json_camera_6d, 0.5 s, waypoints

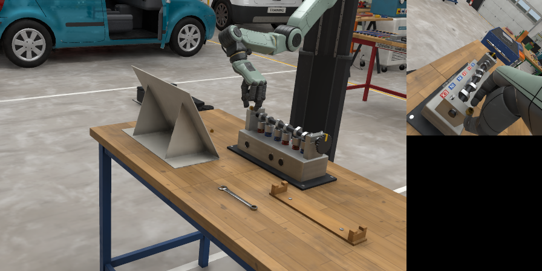R 178 -113 1785, -8 93 35, 67 31 -67, 12, tips 19 34 148, 21 78 150, 8 53 90, -13 48 79. Base. Camera 1549, 7 -93 -35
{"arm": {"position": [0.178, -0.113, 1.785], "rotation": [0.737, -0.180, 0.651, 0.671, 0.310, -0.674], "gripper": 0.012, "thumb": [0.019, 0.034, 0.148], "index": [0.021, 0.078, 0.150], "middle": [0.008, 0.053, 0.090], "ring": [-0.013, 0.048, 0.079]}, "base": [0.000, 0.000, 0.000]}

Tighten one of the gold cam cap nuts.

{"arm": {"position": [0.178, -0.113, 1.785], "rotation": [0.406, -0.297, 0.864, 0.911, 0.207, -0.356], "gripper": 0.012, "thumb": [0.019, 0.034, 0.148], "index": [0.021, 0.078, 0.150], "middle": [0.007, 0.052, 0.090], "ring": [-0.013, 0.048, 0.079]}, "base": [0.000, 0.000, 0.000]}
